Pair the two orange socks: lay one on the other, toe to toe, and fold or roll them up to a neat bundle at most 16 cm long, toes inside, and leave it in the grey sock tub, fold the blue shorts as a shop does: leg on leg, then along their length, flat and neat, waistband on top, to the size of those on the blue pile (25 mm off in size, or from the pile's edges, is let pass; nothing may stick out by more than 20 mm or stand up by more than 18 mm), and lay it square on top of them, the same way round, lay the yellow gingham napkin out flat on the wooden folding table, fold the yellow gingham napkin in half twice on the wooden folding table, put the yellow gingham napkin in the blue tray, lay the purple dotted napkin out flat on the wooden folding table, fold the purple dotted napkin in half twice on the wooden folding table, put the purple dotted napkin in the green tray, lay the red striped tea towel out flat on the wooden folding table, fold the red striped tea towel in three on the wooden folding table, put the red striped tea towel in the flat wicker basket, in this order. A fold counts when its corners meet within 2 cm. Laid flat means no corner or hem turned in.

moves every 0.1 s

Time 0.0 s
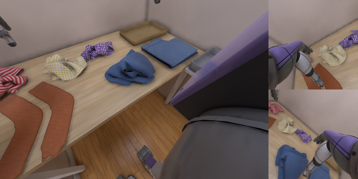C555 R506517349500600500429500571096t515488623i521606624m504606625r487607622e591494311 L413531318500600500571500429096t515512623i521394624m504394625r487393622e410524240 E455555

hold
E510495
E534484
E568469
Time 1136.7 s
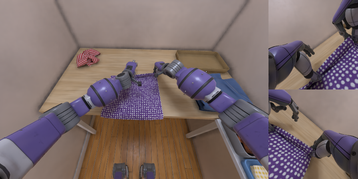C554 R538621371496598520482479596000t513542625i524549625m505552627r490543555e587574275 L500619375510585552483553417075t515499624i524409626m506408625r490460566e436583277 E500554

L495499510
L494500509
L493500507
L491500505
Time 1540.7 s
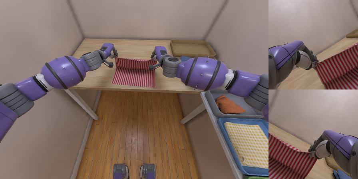C554 R531592378487581557502443582000t516541625i525551626m504548626r490543556e595552284 L469592385520582554485557419000t515459625i526450626m509448627r490457555e408560281 E500554

R502489514495500500500 L502489514495500500500e505478515
R501492515496500500500 L502492516496500501500
R502495516496500500500 L501495517496500501500
R503500517495500501500 L502501516495500500500
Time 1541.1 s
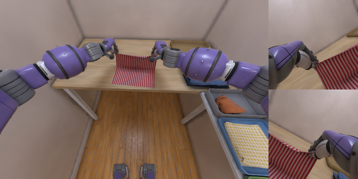C554 R531589385486585551502448586000t516541625i525551626m504548626r490543556e593548288 L470589391520585548485551416000t515459625i526450626m509448627r490457555e411553287 E500554

R503501517496500501500 L502501517496500500500
R502503514497500500500 L502502514497500501500
R501501510498500500500 L501501510498500501500
L500500505
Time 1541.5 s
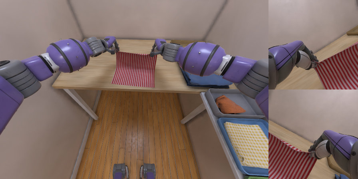C554 R532590390486587547502452588000t516541625i525551626m504548626r490543556e589546291 L471590397519587544484547413000t515459625i526450626m509448627r490457555e417549292 E500554

R500500501
hold
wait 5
R500502498 L500503498
R500505495502500500500 L500505495502500500500
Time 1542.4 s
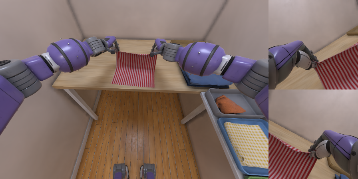C554 R532590390486587548502452588000t516541625i525551626m504548626r490543556e589547291 L471591396519587545484548413000t515459625i526450626m509448627r490457555e417549292 E500554

R499508492503501499500 L499507492503500499500
R499509490504501499500 L498508490504500499500
R498508490504500500500 L498509489504500499500
R499509489504500500500e505508493 L499509489504500500500
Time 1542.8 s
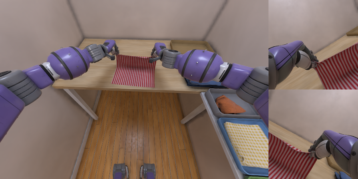C554 R532594386487584552502448585000t516541625i525551626m504548626r490543556e591551288 L470594392520585549485552416000t515459625i526450626m509448627r490457555e414555287 E500554

R498509489504500500500 L499509489504500500500
R498510488504500499500 L499509489504500499500
R499509488504500499500 L498510488504500499500
R499508489504500500500 L499508489504500499500
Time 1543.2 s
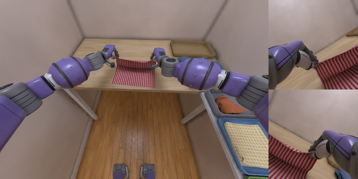C554 R531598381487581557502443582000t516541625i525551626m504548626r490543556e592555285 L470598388521582554485557419000t515459625i526450626m509448627r490457555e412563282 E500554

R500509489504500500500 L499509489504500500500
R499509489504500500500 L499510489504500500500e497514488
R498510488504500499500 L499510489504500499500
R498510488504500499500 L498510489504500499500
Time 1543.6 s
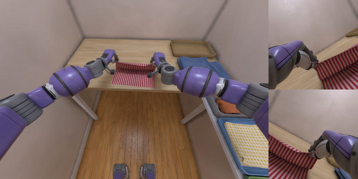C554 R531601377488578562501438578000t516541625i525551626m504548626r490543556e593560282 L469601383521578559486562423000t515459625i526450626m509448627r490457555e411569277 E500554

R499509489504500500500 L499509489504500500500
R499509489504500500500 L499509489504500500500
R499510489504500500500 L499508489504500499500
R499510489504500499500e501506495 L499509489504500499500
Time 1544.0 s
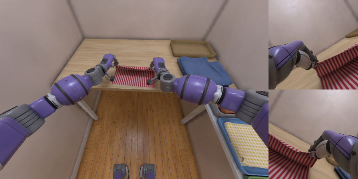C554 R530605372488574566501433575000t516541625i525551626m504548626r490543556e594565278 L469605379522575563486566426000t515459625i526450626m509448627r490457555e411576270 E500554

R499509489504500499500 L499510489504500500500
R498509489503500500500 L499509489504500500500
R498510489503500500500 L499509489504500499500
R499509490504500499500 L498509489504500499500
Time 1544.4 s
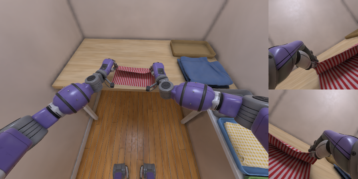C554 R529609367489570570500429571000t516541625i525551626m504547626r490543556e594567276 L468608374522571567486570430000t515459625i526450626m509448627r490457555e413583263 E500554

R499510489504500499500 L499510489504500500500
R499511489504500500500 L499510489504500499500
R499510490504500500500 L499510490504500499500
R499510491504500500500 L499511490504500500500
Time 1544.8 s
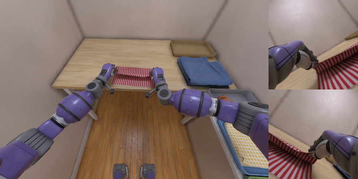C554 R529613363489566574500425567000t516541625i525551626m504547626r490543556e593571273 L468613369523566571487574435000t515459625i526450626m509448627r490457555e417590255 E500554

R499508492503500500500 L499508493503500500500
R499506494502500500500 L499507494502500500500
R499503497
hold
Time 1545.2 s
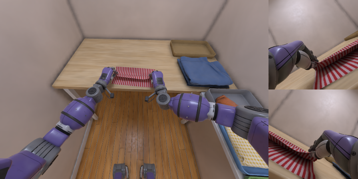C554 R529615360489564576500423564000t516541625i525551626m504547626r490543556e593574272 L467616367523564573486576437000t515459625i526450626m509448627r490457555e422595249 E500554

hold
hold
L500500500
R500499501 L500499501e497497502
R501497504499500500500 L501497504499500500500e492493508
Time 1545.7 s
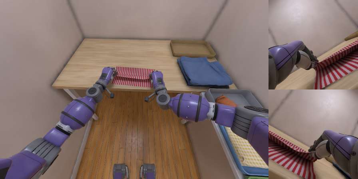C554 R529615361489564576500423564000t516541625i525551626m504547626r490543556e593574272 L468615367523564573487577437000t515459625i526450626m509448627r490457555e422595250 E500554

R501493507498500500500 L501493507498500500500e487488514
R501490510497500500500 L501491510497500500500e482482520
R502488513496500500500 L501488512496500500500e482479524
R502487514496500500500 L501487513495500501500
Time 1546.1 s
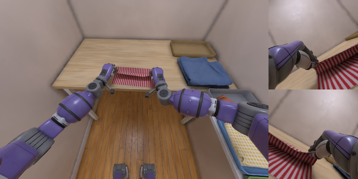C554 R529612365489567574500426567000t516541625i525551626m504547626r490543556e593571274 L468612371523567571487574434000t515459625i526450626m509448627r490457555e416588257 E500554

R502486514496500501500 L501486514495500501500
R502486513495500501500 L501487514496500500500
R502486514495500501500 L501487514496500500500
R502487514496500500500e501486510 L502487514495500501500
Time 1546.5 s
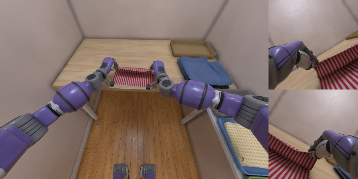C554 R530606370488571569501431572000t516541625i525551626m504548626r490543556e594566277 L469606377522571566487570430000t515459625i526450626m509448627r490457555e412580267 E500554

R502487514496500500500 L501487514495500501500
R502487514496500500500 L501487514496500501500
R502488514496500501500 L501487514496500500500
R502487514496500501500 L501487515496500500500
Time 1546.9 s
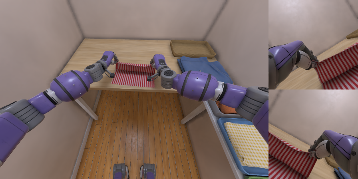C554 R531601376488575565501435576000t516541625i525551626m504548626r490543556e594561281 L469601383521576562486565425000t515459625i526450626m509448627r490457555e411571275 E500554

R501488514496500500500 L501489514496500501500
R501487515496500500500 L502487514496501501500
R502487514496500500500 L502487514496501500500
R502488514497500501500 L502487514497500500500
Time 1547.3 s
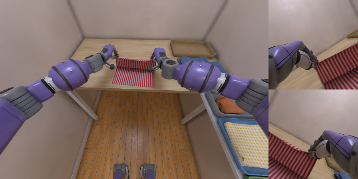C554 R531596382488579560501440580000t516541625i525551626m504548626r490543556e592556285 L470596389521579557485560422000t515459625i526450626m509448627r490457555e412563282 E500554

R502489514497500501500e496486509 L502488515497500501500
R502489515497500500500 L502490515497500501500
R502491516497500500500 L502491516497500500500
R501494517 L502494516
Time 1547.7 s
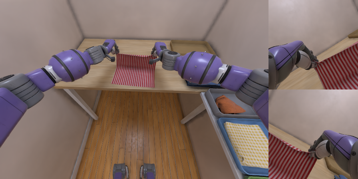C554 R532592389487581557502443582000t516541625i525551626m504548626r490543556e590552289 L471592395521582554485557419000t515459625i526450626m509448627r490457555e415556288 E500554

R502495517 L502495518
R502497517 L502498517
R502498517 L502497517
R502499514 L501498513
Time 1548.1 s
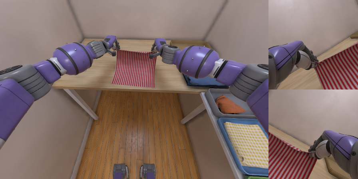C554 R533590396487582556502444583000t516541625i525551626m504548626r490543556e586550292 L471590403521582553485556419000t515459625i526450626m509448627r490457555e422553293 E500554

R501498509 L501499509
hold
hold
hold
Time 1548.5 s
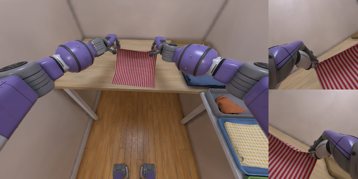C554 R533590398487582556502443582000t516541625i525551626m504548626r490543556e584550293 L472590405521582553485556419000t515459625i526450626m509448627r490457555e424551294 E500554

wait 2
R500500502 L500500501
R501500503 L501499503
R501499505 L501498505
R501498506 L501498506
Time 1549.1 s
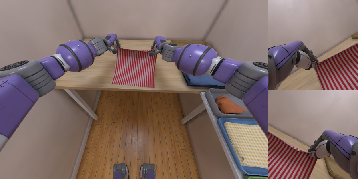C554 R533590400487582556502443582000t516541625i525551626m504548626r490543556e583550293 L472590406521582553485556419000t515459625i526450626m509448627r490457555e425551295 E500554

R500498506 L501498506
R500498506 L501498506
R501498505 L500498505
R501499503 L501498503
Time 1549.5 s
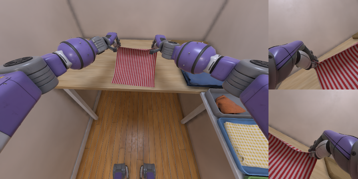C554 R533589402487582556502443582000t516541625i525551626m504548626r490543556e582549294 L472589409521582553485556419000t515459625i526450626m509448627r490457555e428549297 E500554

hold
R500500501 L500500501
hold
hold
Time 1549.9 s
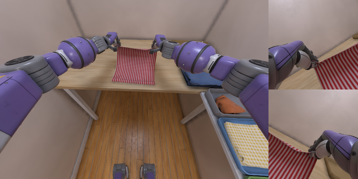C554 R533589403487582556502443582000t516541625i525551626m504548626r490543556e581549294 L472589409521582553485556419000t515459625i526450626m509448627r490457555e429549297 E500554

hold
hold
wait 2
R500501497499500500500 L500501497499500500500
R500502494 L499502494
